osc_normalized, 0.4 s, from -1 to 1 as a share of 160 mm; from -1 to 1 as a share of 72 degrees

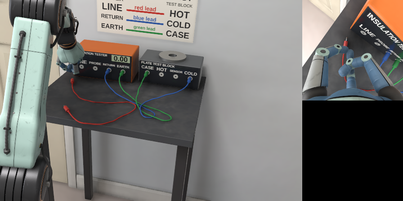R 529 272 858, 45 19 -87, 40 -92 0, 16, tips 0 -20 140, -18 -10 95, 2 -8 136. Camera -393 -497 1366, 80 38 -47, 46 -89 6

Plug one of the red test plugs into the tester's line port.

[0.029, 0.006, -0.005, 0.003, 0.001, -0.008, 0.92, 0.000, 0.027, 0.009, 0.000, 0.000, 0.000, -0.035, 0.095, 0.068]
